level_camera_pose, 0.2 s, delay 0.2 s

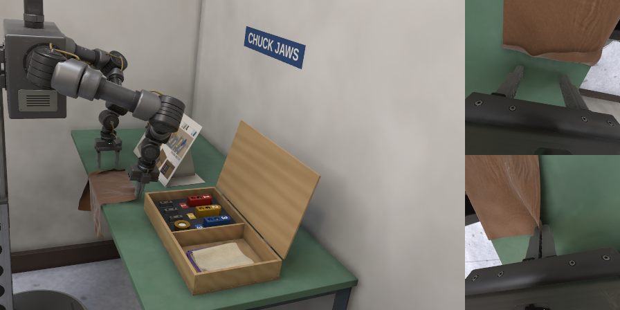R -274 846 1697, -20 97 10, 90 14 42, 2. L -458 852 1964, 1 100 0, -91 1 -42, 66. Base. Camera 880, 4 35 93, 99 -12 0
R431712674480597510590514542002 L385713741501600500409501458066 B500500500

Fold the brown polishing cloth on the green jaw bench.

R431711674480597510590514542000 L391710738501600501409501458040
